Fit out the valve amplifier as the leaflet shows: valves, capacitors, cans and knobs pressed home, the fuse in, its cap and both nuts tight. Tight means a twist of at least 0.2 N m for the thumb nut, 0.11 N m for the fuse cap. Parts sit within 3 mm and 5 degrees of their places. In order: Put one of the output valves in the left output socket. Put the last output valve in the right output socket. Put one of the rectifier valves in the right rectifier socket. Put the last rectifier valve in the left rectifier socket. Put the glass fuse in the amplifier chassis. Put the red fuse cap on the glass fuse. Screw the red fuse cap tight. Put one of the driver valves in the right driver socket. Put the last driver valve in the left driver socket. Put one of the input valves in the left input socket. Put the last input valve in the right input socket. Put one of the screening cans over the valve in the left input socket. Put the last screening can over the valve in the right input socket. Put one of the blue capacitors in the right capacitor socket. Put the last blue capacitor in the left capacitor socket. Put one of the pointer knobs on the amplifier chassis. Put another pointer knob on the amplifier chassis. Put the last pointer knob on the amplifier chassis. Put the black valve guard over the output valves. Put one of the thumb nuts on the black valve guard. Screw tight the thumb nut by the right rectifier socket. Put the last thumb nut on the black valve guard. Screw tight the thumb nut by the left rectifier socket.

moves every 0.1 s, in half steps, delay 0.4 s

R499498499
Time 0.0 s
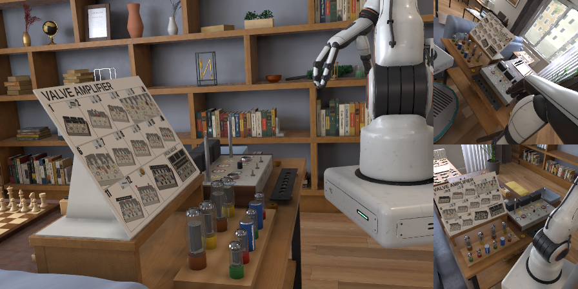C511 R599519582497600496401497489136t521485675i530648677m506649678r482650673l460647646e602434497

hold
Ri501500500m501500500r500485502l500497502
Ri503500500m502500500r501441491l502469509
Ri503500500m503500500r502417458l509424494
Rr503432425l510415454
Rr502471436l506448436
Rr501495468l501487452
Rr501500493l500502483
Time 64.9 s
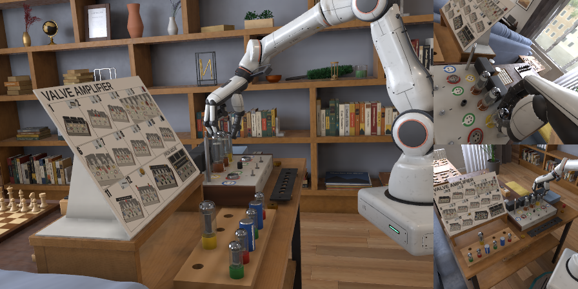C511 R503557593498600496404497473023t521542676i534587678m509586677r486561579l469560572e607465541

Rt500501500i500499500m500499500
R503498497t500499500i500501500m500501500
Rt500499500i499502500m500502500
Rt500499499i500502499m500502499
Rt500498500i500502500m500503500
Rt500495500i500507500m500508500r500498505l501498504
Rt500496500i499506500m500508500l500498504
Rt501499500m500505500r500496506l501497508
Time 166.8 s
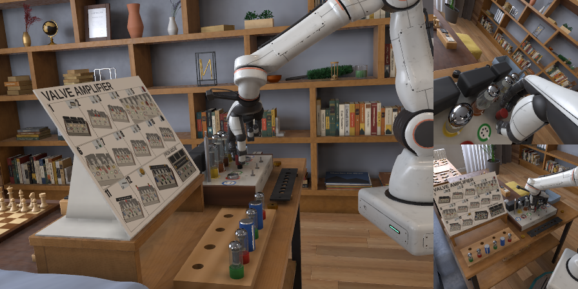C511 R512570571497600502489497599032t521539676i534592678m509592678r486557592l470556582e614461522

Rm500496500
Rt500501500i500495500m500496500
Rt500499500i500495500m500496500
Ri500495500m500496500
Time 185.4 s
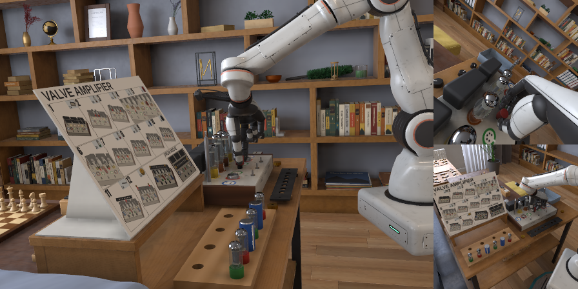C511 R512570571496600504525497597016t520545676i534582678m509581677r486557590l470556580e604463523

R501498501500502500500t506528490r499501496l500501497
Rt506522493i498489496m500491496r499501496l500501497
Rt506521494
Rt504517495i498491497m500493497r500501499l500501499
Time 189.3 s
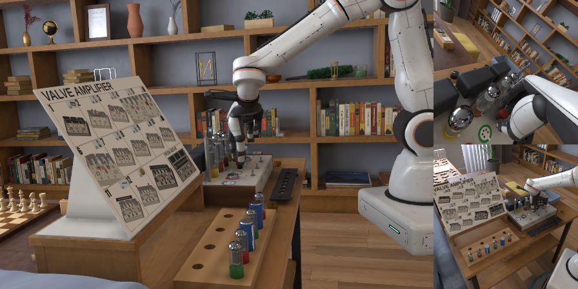C511 R511570571497600503492497600020t521542677i534584678m509581679r486557594l470556585e613461522

R500498500499562499500m499487494r500500496l501501497
R500500500499538499500i497483494r500501496l500501497
Rr499501496l500501497
R500498503500502500500
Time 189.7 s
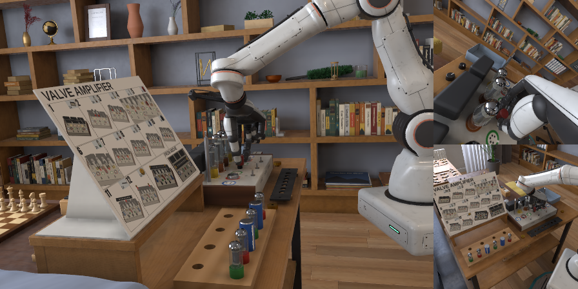C511 R513570571498600505543497590015t520545676i534581678m508580677r486557589l470556580e600464523

Rr500501496l500501497
hold
Rt504523493i497488496m500490496r500501498
Rt501508498i499496499m500497499r500500501l500500501
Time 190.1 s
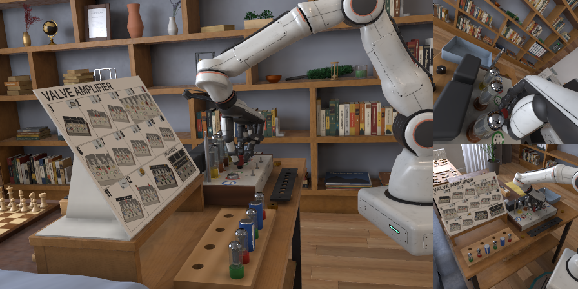C511 R513570571499600505563497578014t520545676i535581678m508580678r486558584l470558576e592468525

Rt500499500i500501500m500501500r500499502l500499502
Rt500499500i500501500
Rt500499500i500502500m500502500
Rt500498500i500502500m500502500
Rt501495500i500507500m500508500r499500502l501500501
Rt501493499i499510499m500512499r500498504l501499505
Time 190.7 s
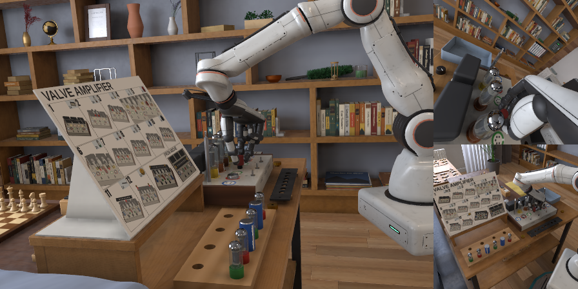C511 R513570572499600505563496578017t520543677i535582679m509581678r486558582l469558575e592468525

Rt501497500r500497504l501498506
Rt501501500i499503500m500503500r500498504l500498506
R501500499500494500500t501504500r500500503
R504498498503470506500r500500503l500500503
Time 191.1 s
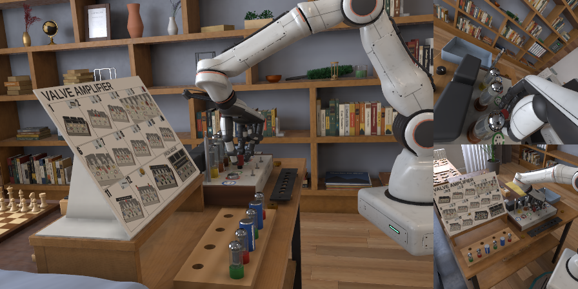C511 R513570572499600505563497578024t520540677i535585679m508585678r486558584l469558576e592468525

R506496500506444511500r500501502
R508496500505430515500r500501502
R507498501504428517500r500501502
R507498501504428517500r500501502
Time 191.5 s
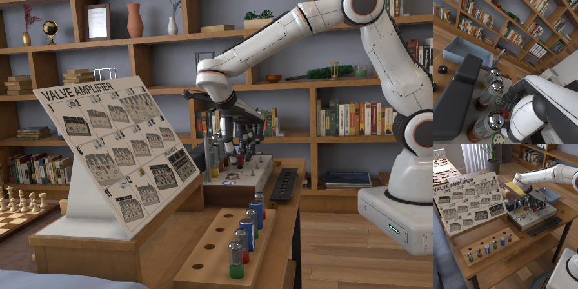C511 R513570572499600505562496579033t521538676i534593678m508593678r486555589l469555583e592468525

R507496498502436515500
R506496497501460511500
Rt500502500i500496499m500498500
Rt500504500i500494499m500496500
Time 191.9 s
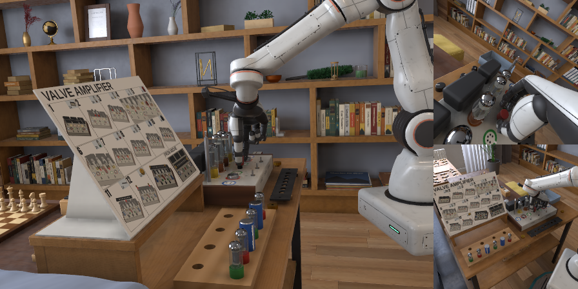C511 R512570572487599505518497598031t521540676i534592678m508593678r486556592l470556584e611461522

Ri500494500m500496500
Rt500503500m500496500
Rt500503500i500496500m500496500
Rt500500501i500495500m501496500
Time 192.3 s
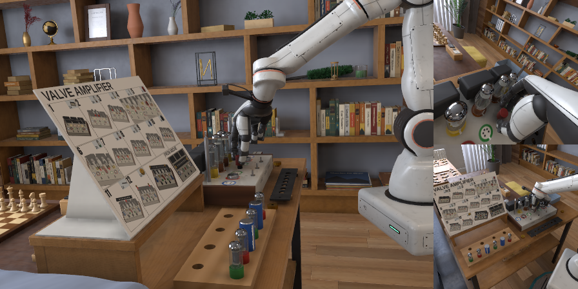C511 R512570570479598500486497599030t521540676i534591678m508592678r486557593l470556584e624460520

R501500501500504500500t500498500i500499500m501495500
R501500501500528500500m500495500
R501502499500554500500m500495500
R498500496500566500500t500502500i499498500m499500500
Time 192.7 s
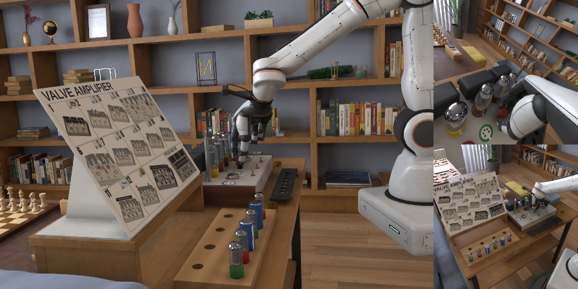C511 R512570570479598500487497599020t521544677i534585678m508586678r486557593l470556584e624460520

R498500496500568500500t501513497i499493498m500497498r500500498l501500498
R498500496500566497500t502524493i498488496m499491495r500500496l501500496
R497502497500566497500t504531490i497486495m499487494r500500496
R499500499499568499500m499487494r500500496l501501496
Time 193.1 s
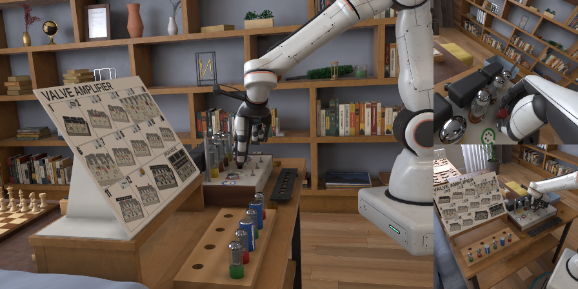C511 R513570571479598506515497599020t521542677i534585678m509581678r486557593l470556584e619460521

R499500499499562499500i497486495r500500496l501501496
R500500500499538499500m500487494r500501496
R501500501500514500500t506529490r500501496l500501497
Rr500501496l500501497
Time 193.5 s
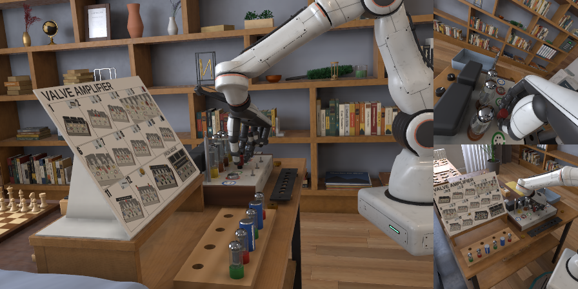C511 R513570571485598516561497579015t519545676i533582678m508581677r486557589l470556581e602464522

R500500503
Rt504522493i498489496m499490495l500500498
Rt501508498i499496499m500496499r500500501l500500501
Rt500499500i500501500m500501500r500500502
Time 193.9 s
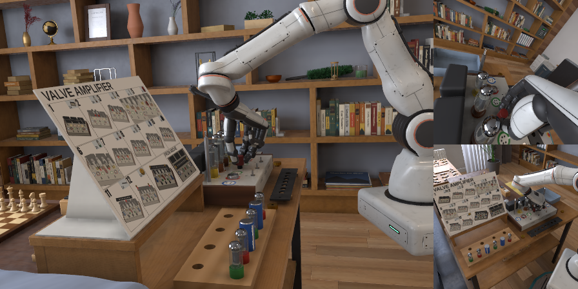C511 R514570571490598519578496562015t520545676i534582678m509581677r486557584l470557576e593468524

Rt500499500
Rt501499500i500502500m500502500
Rt501498500i500503500m500503500
Rt501495500i500508500m500508500r500500502l500499502
Rt502494500i500508500m500510500r499500504
Rt501498500m500506500r499499506l500499502
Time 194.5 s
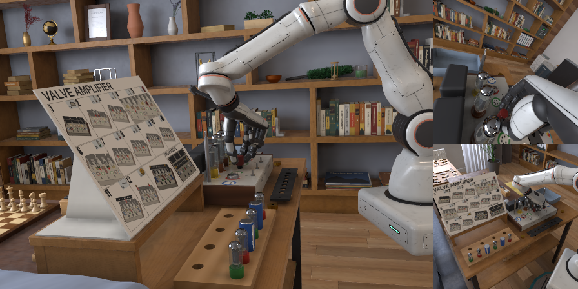C511 R514570571490598518578496562019t519543676i534583678m509583678r487558584l470558576e592468524

Rt501502500r500500506l500500502
R503498500500494500500r500500503l500500502
R504498501500462500500r500500503l500500502
R503496503499428501500l500500502
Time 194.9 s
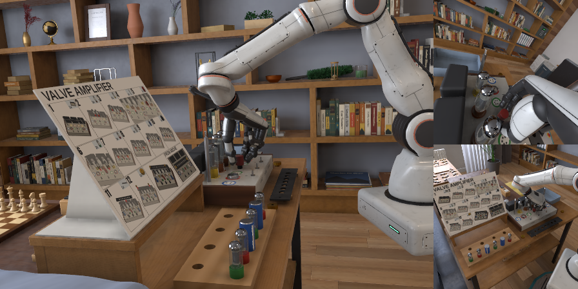C511 R514570572490598518578496562033t521537676i534592678m509592678r486557587l469557578e592468524

R506496503499412501500r500500502l500500502
R504496504500410500500l500500502
R503496503501412501500l501500502
R503496503500418503500
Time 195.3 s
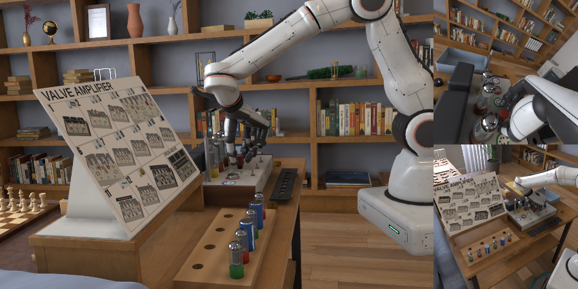C511 R514570572488598517570496572031t521540676i534593678m509593678r486557592l469557580e596466523

R504496501500448503500l501499501
Rt500502500i500497500m500498500l500499502
Rt500504500i500495500m500496500
Rt500504500i500495500m500496500
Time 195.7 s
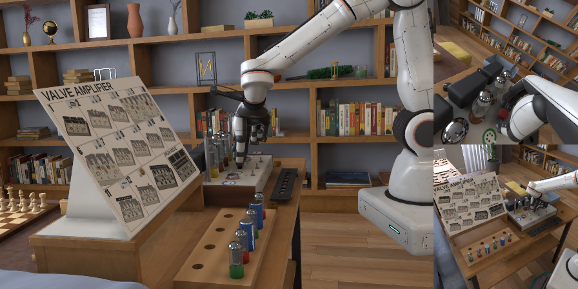C511 R512570571480598503501497600031t521540676i534593678m509593678r486557594l469557583e617460521

Rt500504500i500494500m500495500
Rt500499500i500495500m500495500
Ri500494500m500495500
Ri500499500m500495500
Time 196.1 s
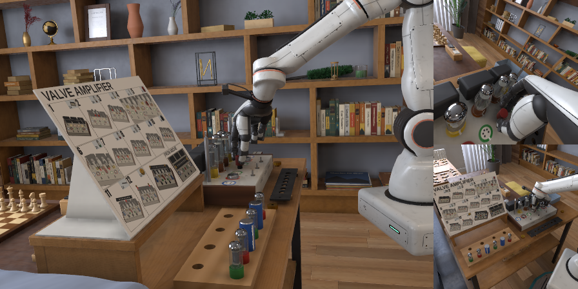C511 R512570571479598500487497599025t521543676i534589678m509590678r486557594l469556585e624460520

Rm500495500
R500500500500504500500t500502500i499497499m500500499
R501502499500528500500t501512497i499492497m499496497r500500498l501500498
R500502497500554500500t502523493i498487496m499491495r500500496l501501496
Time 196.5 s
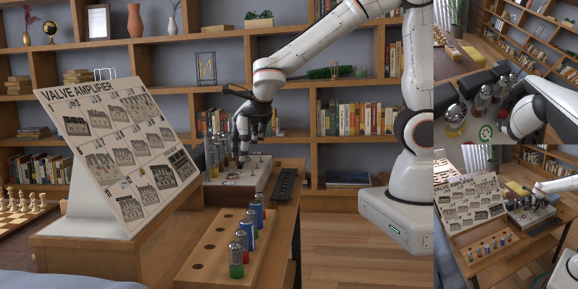C511 R512570571479598500487497599020t521542677i534584679m509583678r486557594l469556585e624460520

R500502497500564500500t503530490i497484495m499487495r500500496
R500500497501566499500r500500496l501501496
R499500499500566497500r500500496l501501497
R499502499499568499500t505529490r500500496l501501497
R499502499499568499500t506529490r500501496l500501497
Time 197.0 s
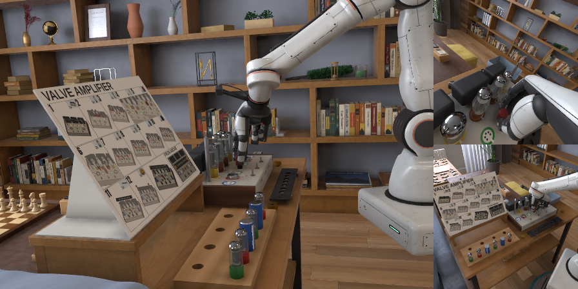C511 R512570571479598505508497600016t520545676i534582678m508581676r486557592l470556583e619460521

R499502499499562499500
R499502501497538500500r500501496l500501497
R500502503499514501500
Ri496485494r499501497l500501497
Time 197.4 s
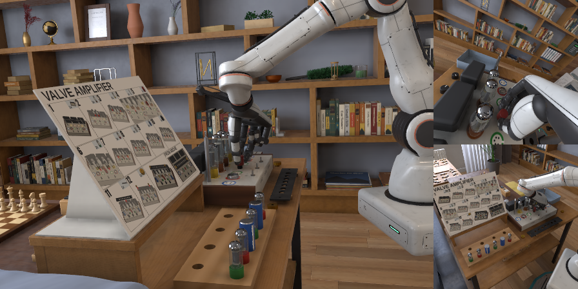C511 R513570571483598514550496586015t519545676i534581678m508581677r486557587l470557579e602464522

hold
Rt505522494i497489496m500491496
Rt502507498i500496499m500497499r500500501l500500501
Rt500499500i501500500m500501500r501500501
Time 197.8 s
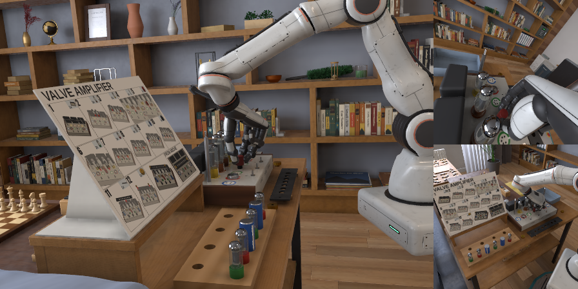C511 R514570571490598518578497562014t519545676i534581678m508581677r486558583l470559575e592468524

Rt500499500i500501500m500502500
Rt500499500i500502500m500502500
Rt500499500i500503500m500503500
Rt501495500i500507500m500508501r500499502l501499501
Rt502494500i500510500m500511501r499500505l501497504
Rt502496500i499507499m500508500r499499505l500499503
Rt501501500i499503500m501503500l501497505
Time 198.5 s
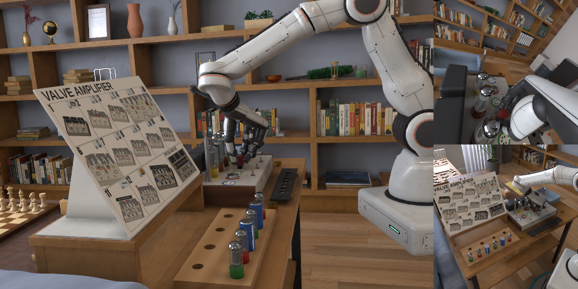C511 R514570571489598518578497562018t519543676i534582679m508582677r487558582l469559574e593468524

R500498500500492500500t501503500r500500503l501497504
R501498501500462500500r500500503l501498504
R506496503500428500500r500500503
R507496504500412500500r500500503l500500502
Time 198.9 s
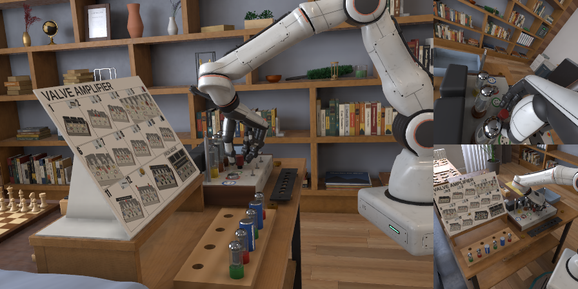C511 R514570572489598518578497562033t520537676i534591678m508592678r486558585l470557577e592468524

R506496503501410501500r500500503l500500502
R504496501500410503500r500500503l500501502
R504496501500418503500
R503496503501448501500
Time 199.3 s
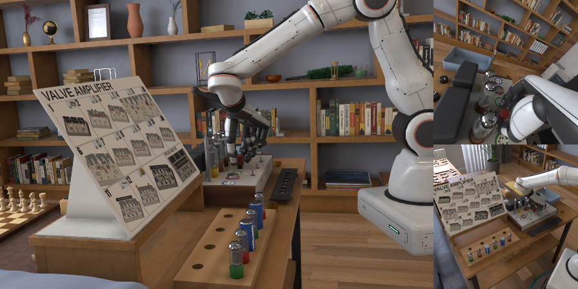C511 R513570572485598514558497582032t521540676i533593678m509593678r486557590l470555582e601464522

Rt500502500i500496499m500497500
Rt500504500i500494499m500495500
Rm500495500
Rt500503500i500496500m500495500
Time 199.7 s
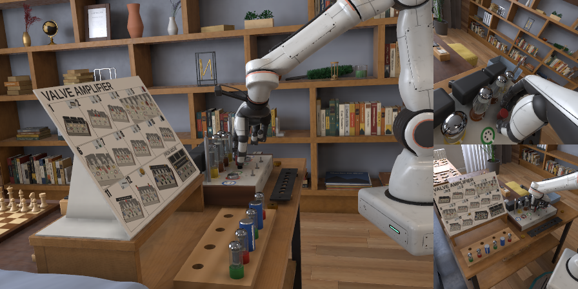C511 R512570571480598501494497600032t521540676i533593678m509593678r486557594l470555584e622460521

Rt500499500i500497500m500495500
Ri500497500m500495500
R503500500500504500500i500501500m500495500
R501500499500528500500t500499500m500495500
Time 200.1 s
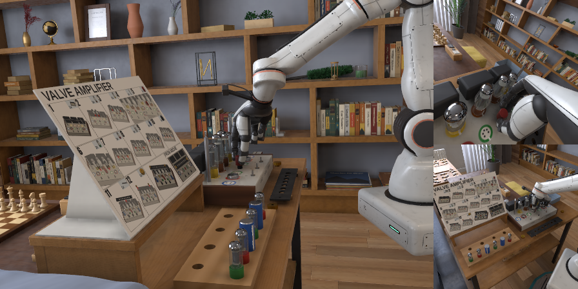C511 R512570571479598501487497599024t521543676i533587677m509589678r486557594l470555585e624460520

R500500497500554500500t500501500i500501500m500499500
R498502496500564500500t501511498i499495499m499496498r500500498l500500499
R498502496499568499500t502522494i499489497m499491495r500500496l501500496
R497500497499568499500t504529490i498486495m499487493r500500496
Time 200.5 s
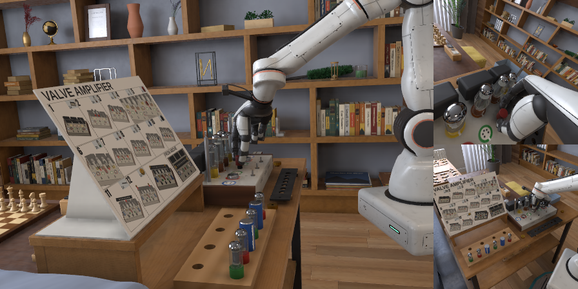C511 R512570571479598501488497599021t521542676i534585678m509583678r486557594l470555585e624460520

R499500499499568499500i498488496r500500496l501501496
R497500500500566500500t505528491i498488496m499486494r500500496l501501496
R497500500500562500500r500500496
R499500501499538499500r500501496l500501497
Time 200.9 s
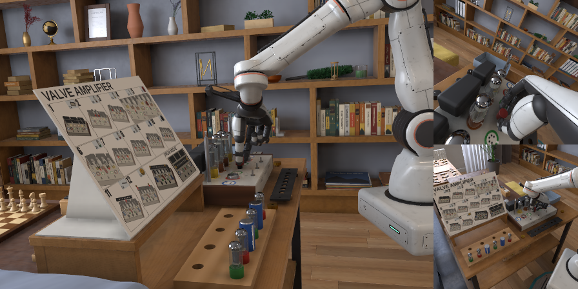C511 R513570571480598509527497596018t521544676i533584677m509581678r486557593l470555584e611461521

R499500504499512499500i497488496r500501496l500501497
hold
R500500503t507528490r499501497l500501497
Rt505521494i498491497m500490495l500501498
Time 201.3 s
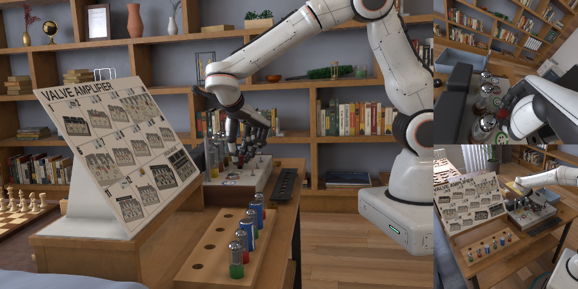C511 R514570571487598517571497571015t519545676i534582677m509580678r486557587l471556578e595467523

Rt502507498i500497499m500496498r500500501l500500501
Rt500499500i500501500m500501500
Rt500499500
Rt500499500i500502500m500502500
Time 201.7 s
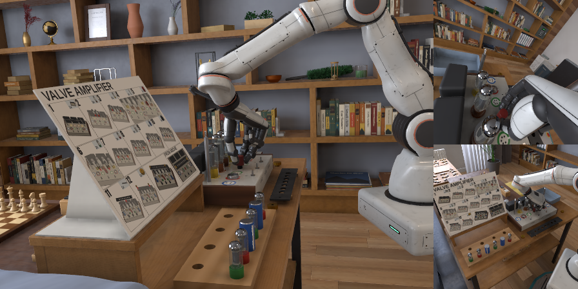C511 R514570571490598518578496562015t519545676i533582677m509580678r486558583l470558575e592468524

Rt500498500i500502500m500503500
Rt501495500i500507500m500508500r500500502l501499501
Rt502495500i500507500m500512500r500498504l500500504
Rt502498500m500508500r500497504l500500505
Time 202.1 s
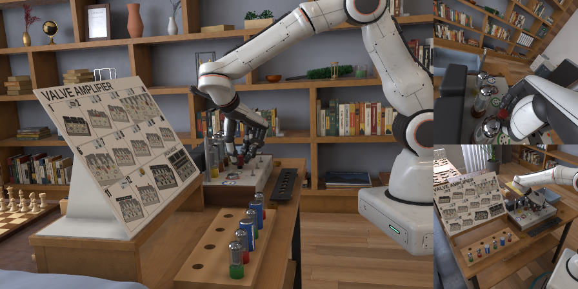C511 R514570571490598518578497562019t519542676i533584678m509581678r486558583l470558575e593468524

Rt502502500r500498504l500500504
R501498501500494500500r500500503
R503498503500462500500i500501500l500500502
R503498503499428501500r500500502l500500502
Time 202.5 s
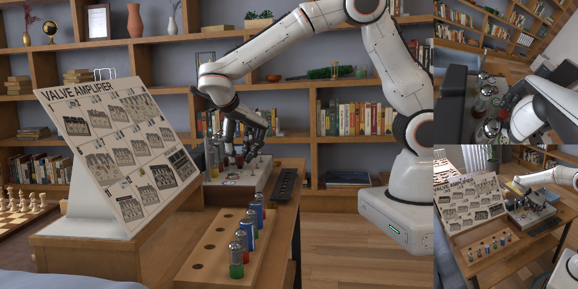C511 R514570572490598518578497562030t519538676i533590678m509590678r486557585l470557577e592468524

R506496503500412503500r500500502
R506496503501410501500r500501502l500499502
R506496503501410501500
R503496503500416503500r499501502
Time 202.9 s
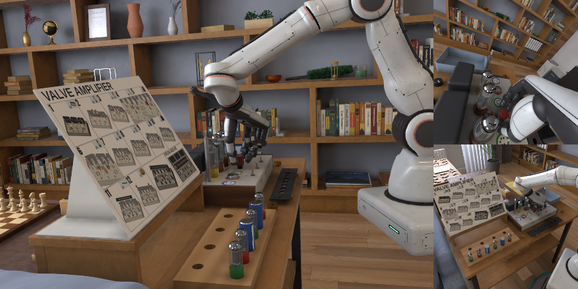C511 R513571572487598515564497577031t521540676i534592678m509593678r486556590l469557582e596466523

R504496501500448503500l501499501
Rt500501500i500499500m500498500
Rt500503500i500497500m500496500
Rm500496500
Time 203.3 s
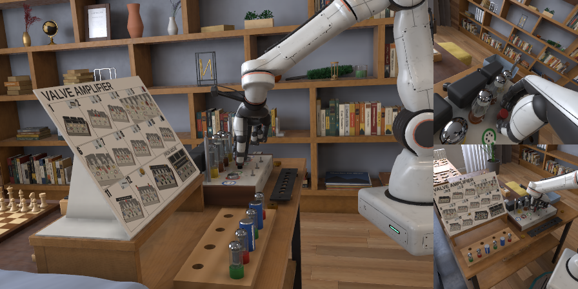C511 R512570571480598503501497600032t521540676i534593678m509593678r486556592l469556584e617460521

Rt500503500i500496500m500496500
Rt500503500i500496500m500496500
Rm500496500
Rt500498500i500496500m500495500
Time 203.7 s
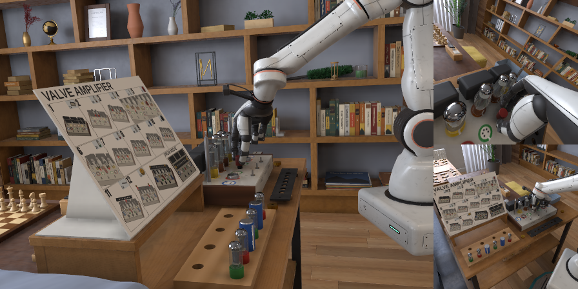C511 R512570571479598500486497599027t521542676i534591678m509590678r486556594l470555585e625460520

Ri500496500m500496500
R500500500500504500500i500501500m500495500
R500500500500528500500m500495500
R500500497500554500500m500499500
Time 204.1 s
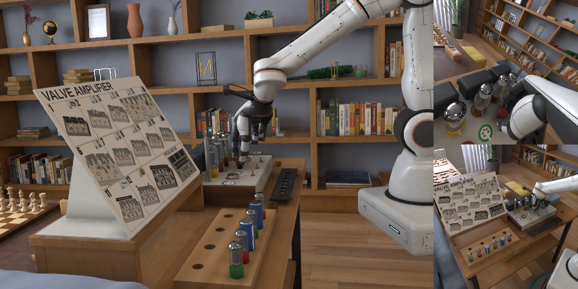C511 R512570571479598500487497599021t521544676i534587678m509586678r486556594l470555585e625460520

R498502496500564500500t501511498i499494499m500497498r500501498l500500498
R498502496500568497500t502522494i498488497m500492495r500500496l500500496
R497500497500568497500t503529490i498485495m499487493r500500496l501501496
R497500497499568499500i498488496r500500496l501501496
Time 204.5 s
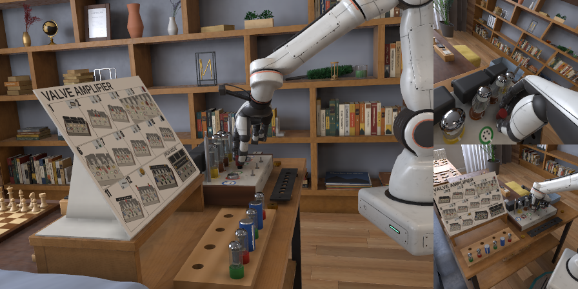C511 R512570571479598503502497600021t521541676i534587678m509580678r486556594l470555585e622460521

R497500500499566499500t505528491i498488496m499486494r500501496l501501496
R497500500499562499500r500501496
R499500501500538500500r500501496l500501497
R500500503500512500500r500501496l500501497
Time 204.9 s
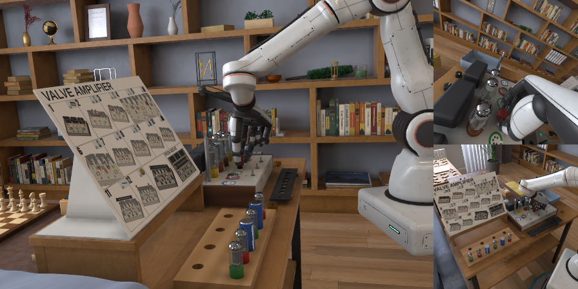C511 R513570571483598514550497586015t519545676i533582677m509580677r486557590l470556581e606463522

R500500503
R500500503499500501500t507528491r500501497l500501497
hold
Ri497488495r499502498l500501498
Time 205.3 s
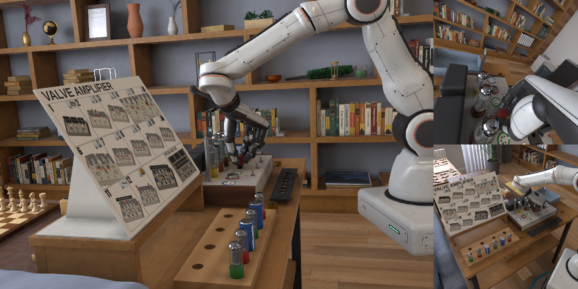C511 R514570571490598519578496563015t519545676i534582677m509580678r486557584l470558576e593467523

hold
R499500504500502500500
Rr500502499
R499500504501502501500
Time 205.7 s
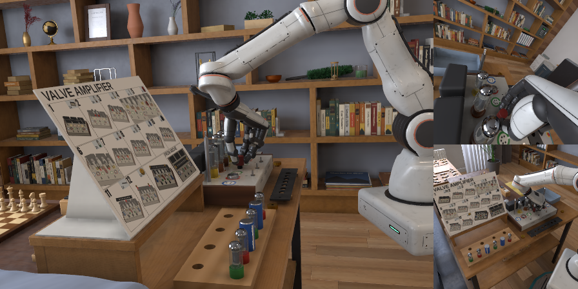C511 R514570571490598518578497562015t520545676i534582677m509580678r486558581l469559573e593467524

R500500503501502501500
R499500504500504500500
hold
hold
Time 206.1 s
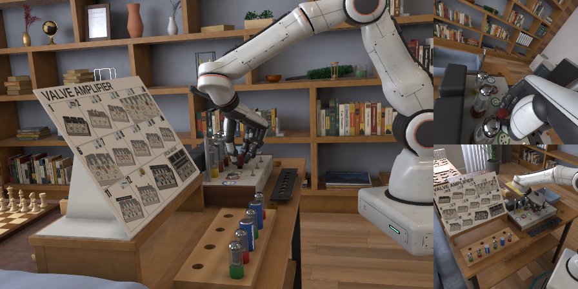C511 R514570571490598518579497562015t520545676i533582677m508580678r486560580l469559572e592468524

R500500503500500503500t505521494i499490497m500490495
Rt502507498i500497499m500496498
Rt500499500i500501500m500501500
R499500504t500499500
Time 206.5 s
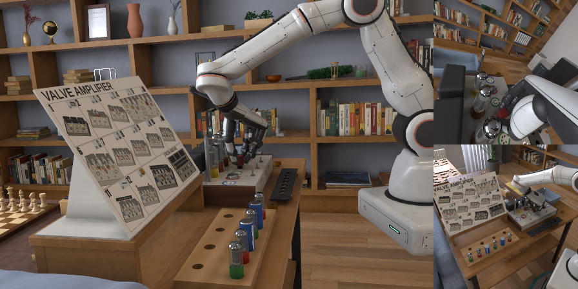C511 R514570571491598518580496560015t520545676i533582677m508580678r486561580l469559572e591468524

Rt500499500i499502500m500502500
Rt501498500i499502500m500502500
Rt501495500i500506500m500508500r500499502l500499502
Rt502495500i501506500m500512500r500500505
Rt501498500i501505500r500498505l501497507
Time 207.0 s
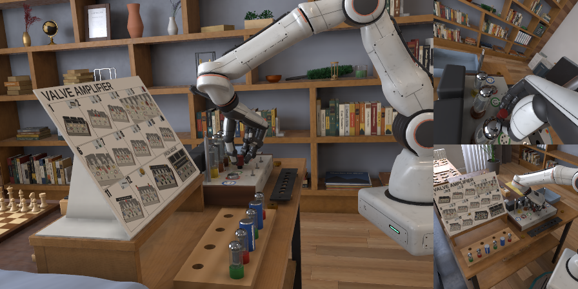C511 R514570571490598518580497560018t519543676i533584677m509581678r486561580l469559572e592468524

Rt501502500m500504500r500495506l501499504
R503498500500496500500m500499500r500497506l501498507
R504496501500470500500i500501500r500498505l501499506
R503494503500444500500l501499505
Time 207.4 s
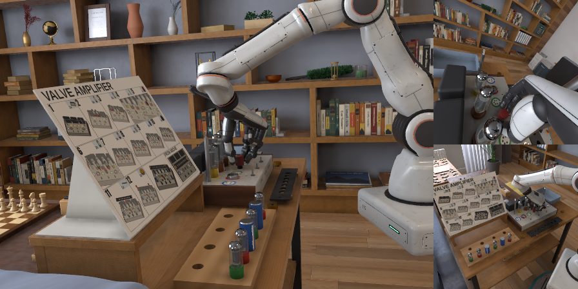C511 R514570571490598518580497560027t520539676i533588677m509587678r486560581l468559573e592468524

R504494501500434500500r500500503
R504496501501430501500
R504496501501430501500r500501502
R503496503501432501500
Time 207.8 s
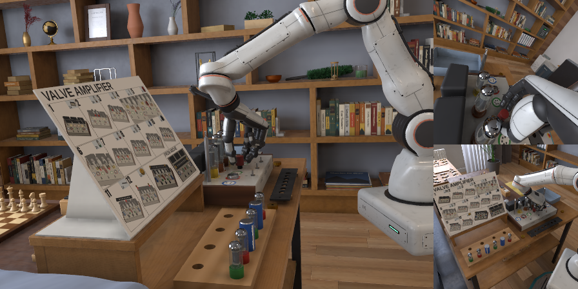C511 R514570572488598517574497567031t521540676i534592677m509593678r486557590l469556582e594467523

R503498503500430503500
R503496503499436501500r500500501
R503496503501460501500
R501496501501486501500t500501500m500498500
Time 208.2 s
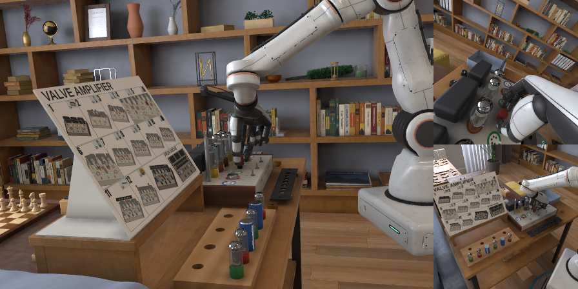C511 R513570571482598509531497595031t521540676i534592677m509593678r486557593l470555584e611461522

Rt500503500i500497500m500496500
Rm500495500
Rt500503500m500495500
Rt500503500i500497500m500495500
